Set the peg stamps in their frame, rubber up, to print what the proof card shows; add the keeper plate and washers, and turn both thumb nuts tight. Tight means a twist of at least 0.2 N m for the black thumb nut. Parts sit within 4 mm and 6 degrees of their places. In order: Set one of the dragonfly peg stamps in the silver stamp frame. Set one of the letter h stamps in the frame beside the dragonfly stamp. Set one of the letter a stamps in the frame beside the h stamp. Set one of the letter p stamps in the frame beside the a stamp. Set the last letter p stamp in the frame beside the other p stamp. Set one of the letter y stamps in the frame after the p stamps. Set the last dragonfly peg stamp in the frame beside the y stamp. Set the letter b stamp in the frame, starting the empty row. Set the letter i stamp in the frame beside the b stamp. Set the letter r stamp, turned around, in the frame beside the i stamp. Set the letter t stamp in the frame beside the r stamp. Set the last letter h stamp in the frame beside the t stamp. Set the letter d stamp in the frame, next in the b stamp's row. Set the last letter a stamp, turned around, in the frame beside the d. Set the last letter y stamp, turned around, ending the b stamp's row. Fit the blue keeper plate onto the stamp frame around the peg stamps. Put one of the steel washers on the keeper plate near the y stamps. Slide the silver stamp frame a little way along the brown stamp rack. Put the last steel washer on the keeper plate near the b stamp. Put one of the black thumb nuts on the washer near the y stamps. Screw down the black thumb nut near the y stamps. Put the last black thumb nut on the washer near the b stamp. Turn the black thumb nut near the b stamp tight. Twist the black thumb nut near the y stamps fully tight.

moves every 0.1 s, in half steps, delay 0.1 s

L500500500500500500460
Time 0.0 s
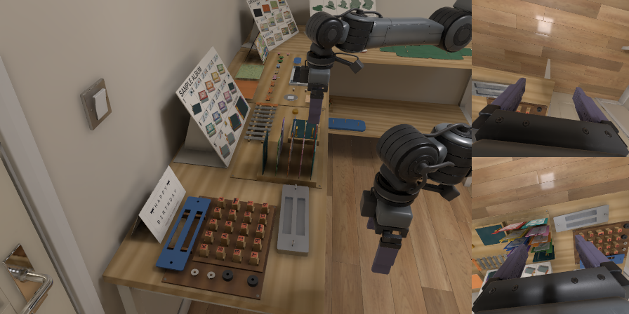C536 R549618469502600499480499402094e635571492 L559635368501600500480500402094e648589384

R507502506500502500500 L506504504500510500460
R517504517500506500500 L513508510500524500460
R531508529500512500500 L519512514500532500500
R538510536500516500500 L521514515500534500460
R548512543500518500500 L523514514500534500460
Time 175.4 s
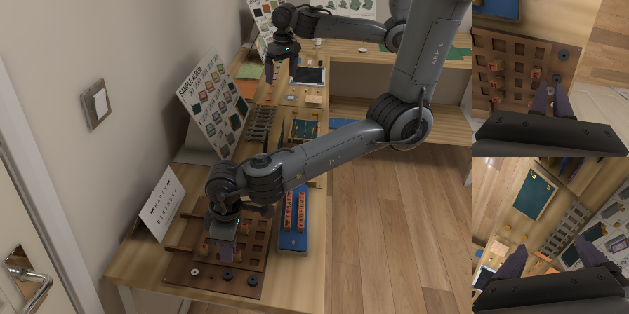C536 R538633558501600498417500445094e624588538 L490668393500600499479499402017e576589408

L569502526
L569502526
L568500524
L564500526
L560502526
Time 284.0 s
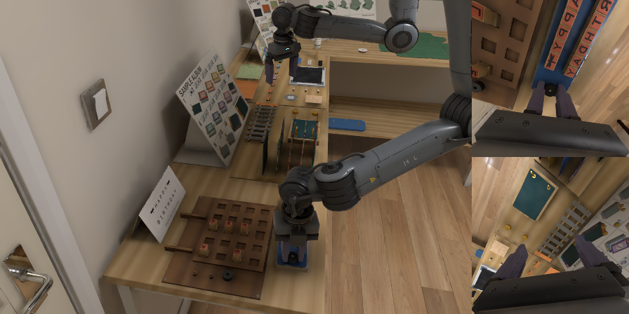C536 R538633558501600498417500445094e624588538 L527676396500600501599500510025e607584401

L500498500500406500500e505504561
L498498501500406500500e501502556
L499498503500412500500
L499498503500428500500
L499500503501448502500
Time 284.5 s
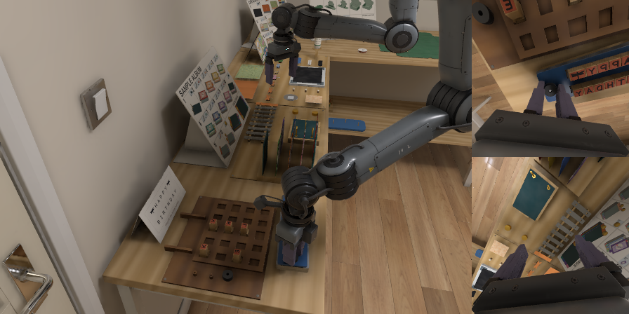C536 R538633558501600498417500445094e624588538 L528676395500600501556499583025e608585417

L499500503501474502500
L499500503500494500500
L499500503500500500500
hold
L499500503500502500515
L499500503500502500511
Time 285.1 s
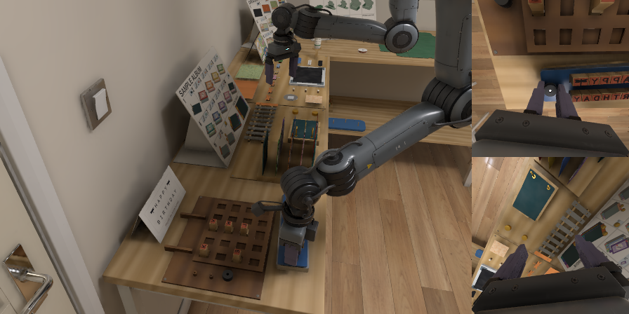C536 R538633558501600498417500445094e624588538 L528676396500600501540500592025e607585421

hold
hold
L500498500500504500500
L499498498500522500500
L499500498500546500500
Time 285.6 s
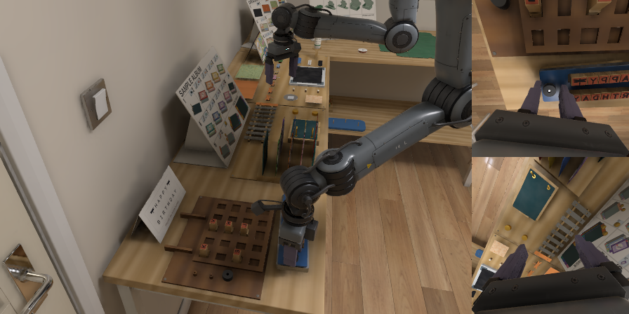C536 R538633558501600498417500445094e624588538 L528676396500600501544499590036e607585421

L499500498500572500500e506500457
L498500501500594500500e505498442
L499500498500602500500e500496440
L500500500502604499500e496496437
L500500500502604499500
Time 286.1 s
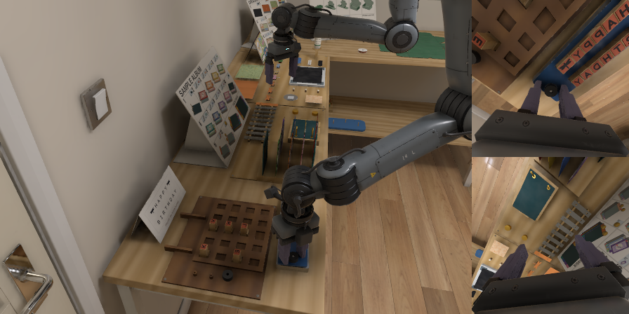C536 R538633558501600498417500445094e624588538 L527676396500600500595500531036e608585408

L498500501500604500500
L498500501502604499500
L502500499502602499500e475482422
L500498500502602499500e470476415
L501500497500604500500
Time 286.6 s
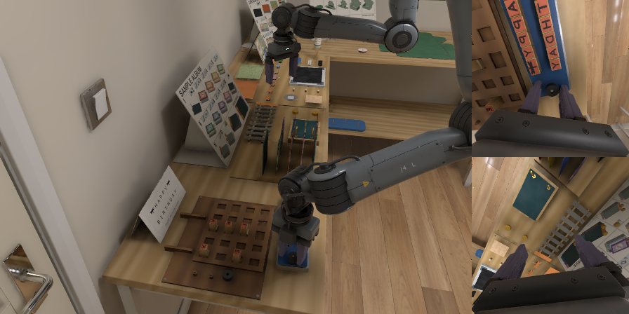C536 R538633558501600498417500445094e624588538 L526676396501600500577499436036e604582388

L498500501502604499500
L500500500502602499500
L500500500500602500500
L500500500500602500500
L498498501502602499500
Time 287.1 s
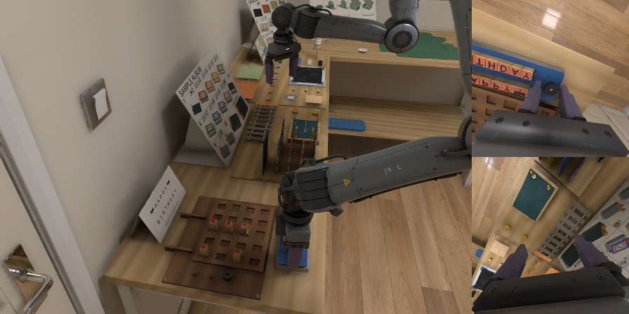C536 R538633558501600498417500445094e624588538 L527676397500600499487499401036e592573367

L500498500502604499500
L500500500500604500500
L500500500500602500500
L498500501500602500500
L498500501500604500500
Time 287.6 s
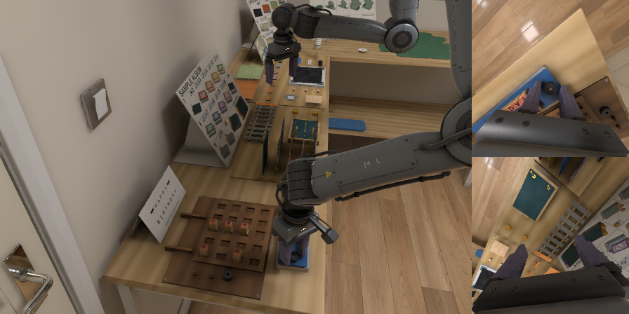C536 R538633558501600498417500445094e624588538 L527676397500600499415499448036e579565356

L500500500500604500500
L500500500500604500500
L500500500502604499500
L498500501500604500500
L500500500500604500500
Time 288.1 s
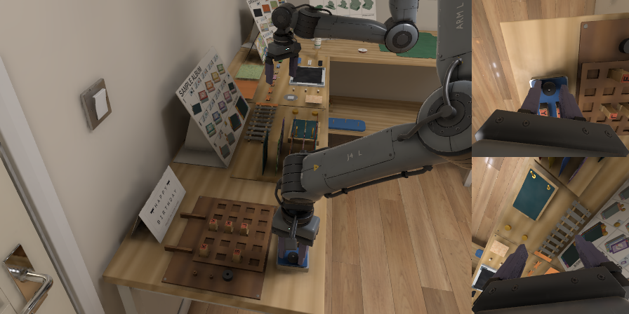C536 R538633558501600498417500445094e624588538 L528676397499600500415499553036e568558352

L501500502500604500500
L500498500500602500500
L500498500500600500500
L500500500500582500500
L500500500500558500500
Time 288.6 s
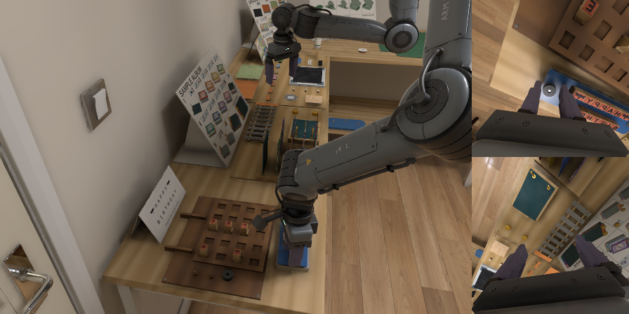C536 R538633558501600498417500445094e624588538 L528676396499600500496500600036e560554350

L500500500500530500500
hold
L500500500
L500500500500500500495
hold
hold
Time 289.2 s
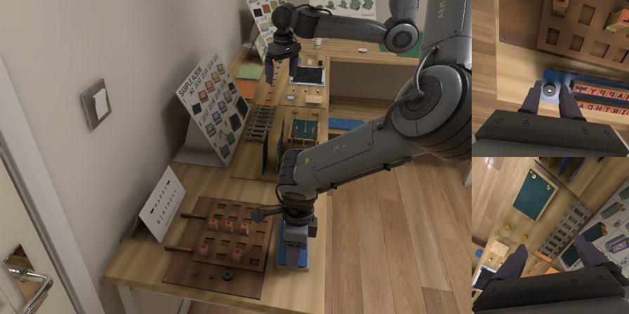C536 R538633558501600498417500445094e624588538 L528676396499600500516500599036e558553350

hold
L500500500500500500495
hold
L500500500500500500495
hold
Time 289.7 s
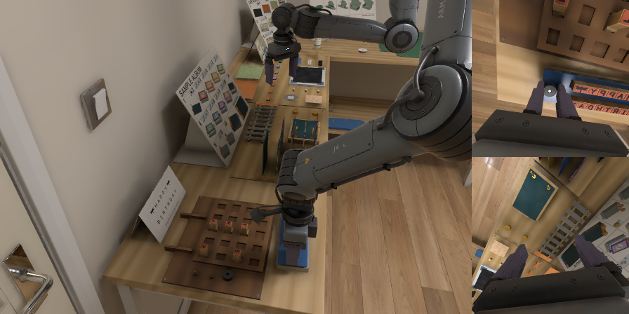C536 R538633558501600498417500445094e624588538 L528676396499600500516500599025e558553350

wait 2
L501500502500496500495
L501500502500480500500
L499500503502460499500
L499500503502438499500
L499500503500420500500
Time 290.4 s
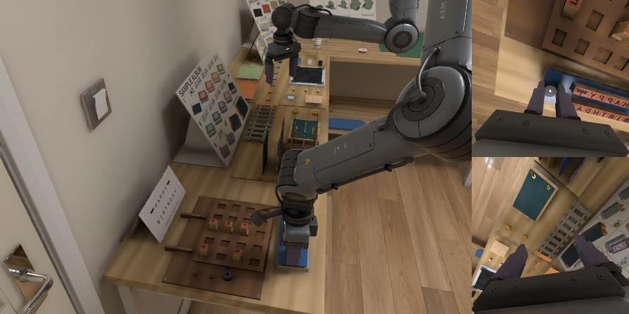C536 R538633558501600498417500445094e624588538 L528676396499600500505500600025e559554350

L500502504500410500500
L500502504501408502500
L500502504501408502500e530518505
L500502506502410499500e531520507
L500500506502410499500
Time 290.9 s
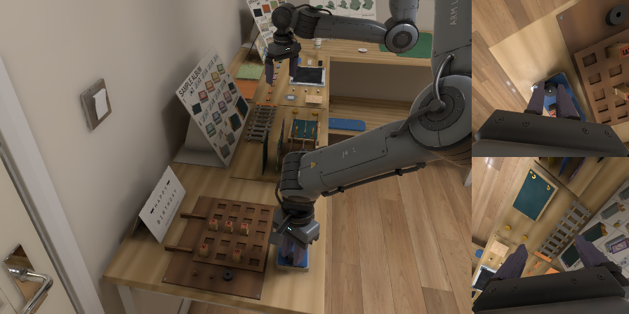C536 R538633557501600498417500445094e624588538 L528676396499600499427500568025e565557351

L499500507501408502500
L500500504501408502500
L500500504503410501500
L500500504503410501500
L498500505502408499500
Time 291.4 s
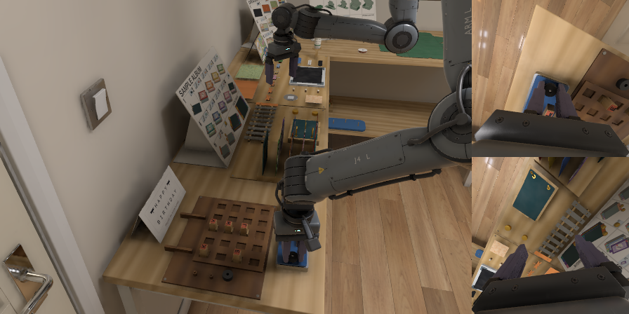C536 R538633558501600498417499445094e624588538 L528676396500600499401500488025e574562353

L498500505500408500500
L499500503501412502500
L499502503501428502500
L501502502500448500500
L501502502500472500500
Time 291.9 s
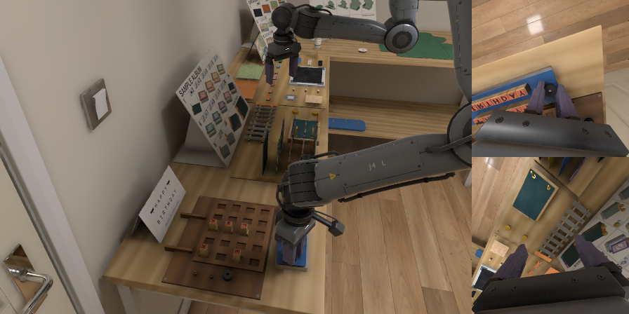C536 R538633558501600498417500445094e624588538 L527676397500600499436499423025e583567358

hold
hold
L501502502500480500500
L501502502500456500500
L499502503500434500500
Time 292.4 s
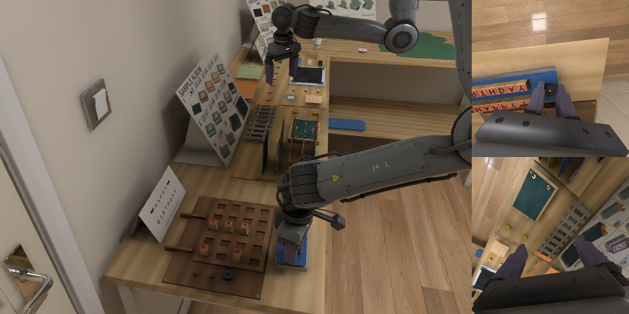C536 R538633558501600498417500445094e624588538 L527676397501600499456499410025e585569360

L498502501500422500500
L498502501501422502500
L497502499501432502515
L497502499500460500511
hold
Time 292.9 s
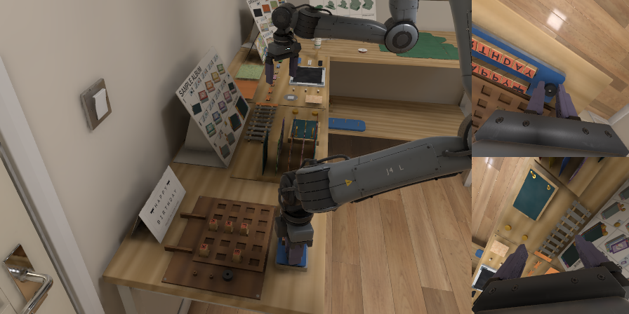C536 R538633558501600498417500445094e624588538 L527676397501600500515500401025e594575370

hold
hold
hold
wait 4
L500502500
L500504500
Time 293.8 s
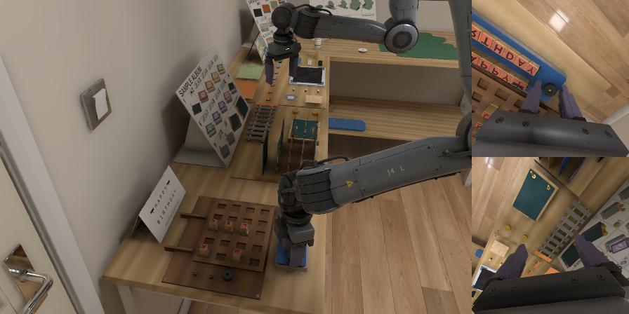C536 R538633558501600498417500445094e624588538 L526676396501600500526499403036e595576371

hold
hold
hold
L500482500
L497466499500496500500
L488468496500486500500
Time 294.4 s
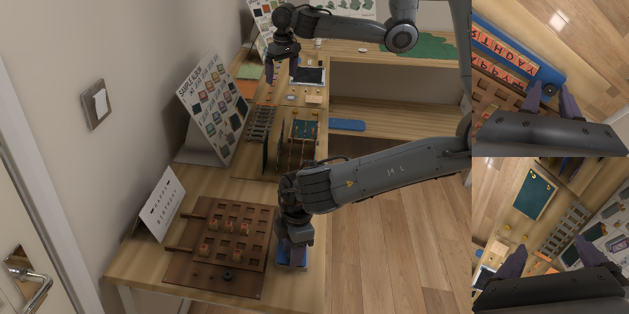C536 R538633558501600498417500445094e624588538 L526675397501600500526499403036e595575371

L476474494500474500500
L467484494500468500500
L463494493500466500500
L463498493500466500500
L462498491500466500500
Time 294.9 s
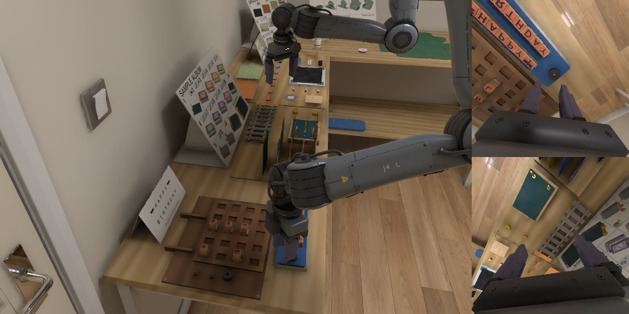C536 R538633558501600498417500445094e624588538 L520669395501600500548500412036e594579377

L462500491500466500500
L462500491500466500500
L462500491500466500500
L462500491500466500500
L461500490500466500500
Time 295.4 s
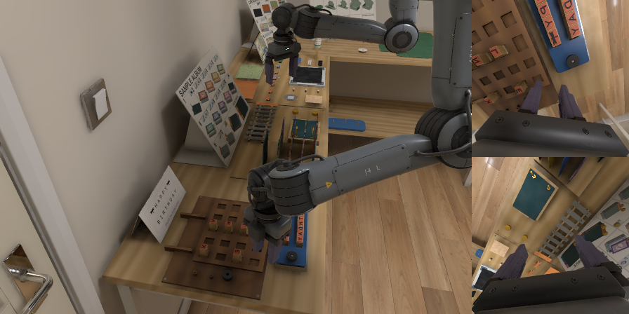C536 R538633558501600498417500445094e624588538 L509669392501600501574500433036e586584385

L461500490500466500500
L464498491498466501500
L464498491498464501500
L464502491500466500500
L462506491500468500500
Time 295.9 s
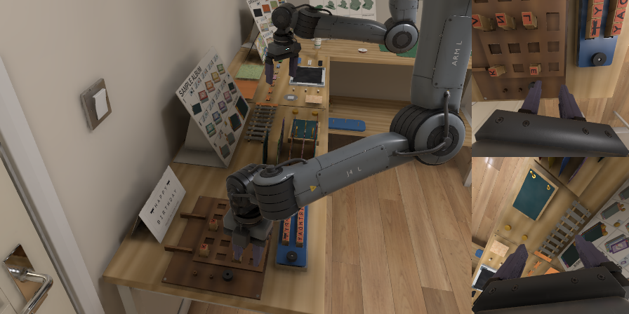C536 R538633558501600498417500445094e624588538 L499669389501600501592500461036e578586391

L460516492500476500500
L465522493500486500500
L471524492498494501500
L481522495
L491514499
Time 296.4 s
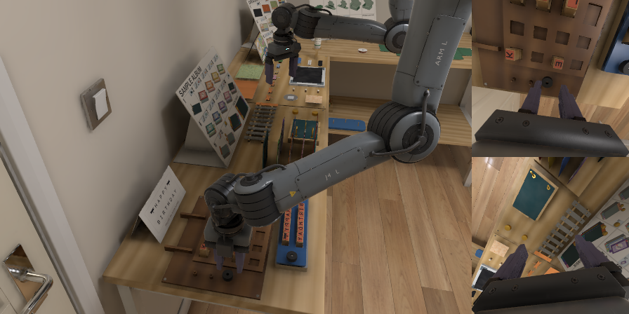C536 R538633558501600498417500445094e624588538 L489674387501600501598499480036e568585392

hold
hold
hold
L498514501500500500497
L498528501
